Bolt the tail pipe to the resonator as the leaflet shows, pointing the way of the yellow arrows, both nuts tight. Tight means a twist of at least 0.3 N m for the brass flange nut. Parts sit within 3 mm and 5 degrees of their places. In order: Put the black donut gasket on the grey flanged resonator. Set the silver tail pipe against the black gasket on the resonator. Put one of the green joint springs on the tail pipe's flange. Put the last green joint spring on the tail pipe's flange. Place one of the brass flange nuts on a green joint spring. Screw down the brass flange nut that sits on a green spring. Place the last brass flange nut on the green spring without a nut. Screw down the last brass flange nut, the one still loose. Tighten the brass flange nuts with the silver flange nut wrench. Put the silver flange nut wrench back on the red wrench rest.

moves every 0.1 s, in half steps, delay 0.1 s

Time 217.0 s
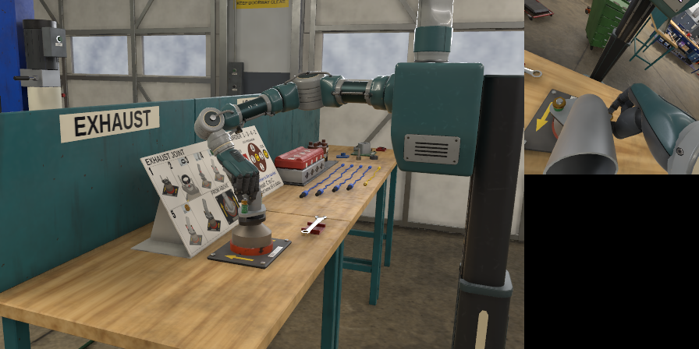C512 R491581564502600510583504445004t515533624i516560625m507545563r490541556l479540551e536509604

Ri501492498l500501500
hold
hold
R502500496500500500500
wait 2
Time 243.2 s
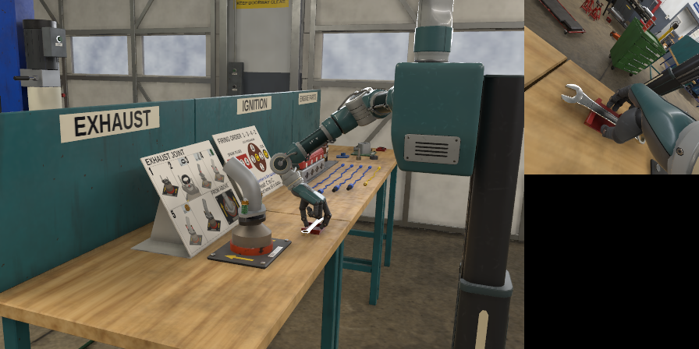C512 R545616627505600498593494465034t515522624i523571626m506571626r490540566l479539559e582522633

Rt500504500i500494500m500495500
Rt500504500i500494500m500495500
Rt500504500i500494500m500495500
Rt500504500i500494500m500495500
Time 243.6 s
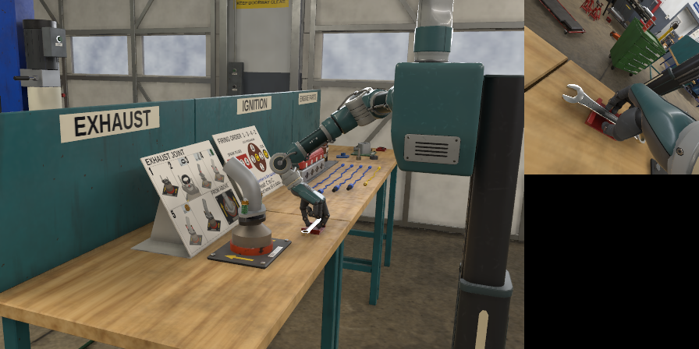C512 R545616627505600498593494465022t515528624i523564626m506565626r490540566l479539559e582522633

Rt500504500i500499500m501495500
Rt499504500m501495500
Rt499500500m500494500
Rt500504499i500496499m500497499
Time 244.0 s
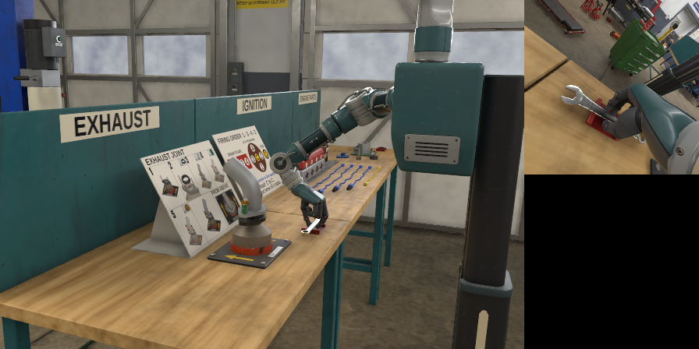C512 R545616627505600498593494465016t515530625i523562626m507561626r490540566l479539559e582522633

Rt501512496i499492498m499494497r500500497l500501498
Rt502521493i499489497m499492495l500500497
Rt502521493
Ri498489497m500491496r500500497l501500498
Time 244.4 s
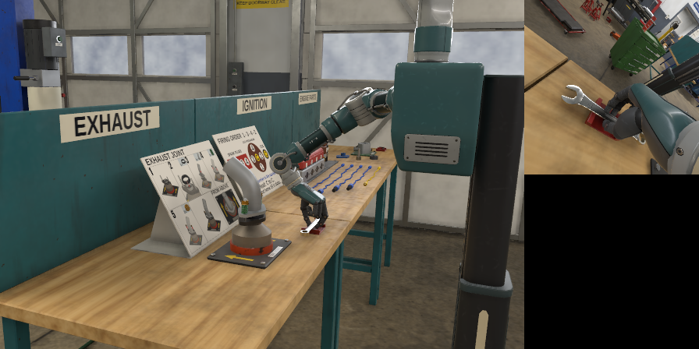C512 R545616627505600498593494465013t515532624i524560625m506559625r490540564l479539557e582522633

Rl501501498
Rr500500497l501501498
R501496498t502520493r500500497l500500498
R501484498
R503468495500498500500i499490496r499500497l500500498
